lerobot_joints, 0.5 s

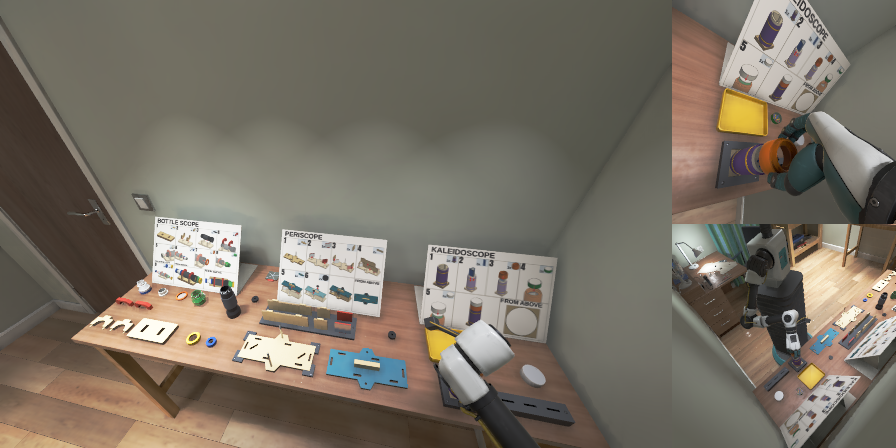R joints -16 34 127 -5 -98 59, 308 -422 964, -13 -11 -99, 64 -77 0, 47, tips 15 13 124, 24 76 125, 6 75 125, -10 43 56, -22 42 51. Torso joints 448. Base. Camera 78 -21 1573, 83 -15 -53, -18 -98 0
{"j1.pos": -16.1, "j2.pos": 33.9, "j3.pos": 127.1, "j4.pos": -4.6, "j5.pos": -97.9, "j6.pos": 59.4, "grip.pos": 49, "thumb_x.pos": 15.0, "thumb_y.pos": 12.9, "thumb_z.pos": 124.3, "index_x.pos": 23.6, "index_y.pos": 75.7, "index_z.pos": 125.4, "middle_x.pos": 5.8, "middle_y.pos": 75.0, "middle_z.pos": 125.1, "ring_x.pos": -9.9, "ring_y.pos": 43.1, "ring_z.pos": 55.8, "little_x.pos": -21.8, "little_y.pos": 41.7, "little_z.pos": 50.7, "t1.pos": 448.3, "forward.pos": 0.0, "left.pos": 0.0, "turn_left.pos": 0.0}

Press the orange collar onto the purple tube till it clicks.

{"j1.pos": -16.4, "j2.pos": 31.1, "j3.pos": 124.7, "j4.pos": -8.8, "j5.pos": -94.6, "j6.pos": 58.1, "grip.pos": 34, "thumb_x.pos": 17.8, "thumb_y.pos": 47.3, "thumb_z.pos": 115.5, "index_x.pos": 21.7, "index_y.pos": 57.8, "index_z.pos": 121.4, "middle_x.pos": 5.7, "middle_y.pos": 57.1, "middle_z.pos": 119.2, "ring_x.pos": -10.0, "ring_y.pos": 43.3, "ring_z.pos": 55.6, "little_x.pos": -21.2, "little_y.pos": 41.3, "little_z.pos": 51.0, "t1.pos": 448.3, "forward.pos": 0.2, "left.pos": 0.0, "turn_left.pos": 0.0}
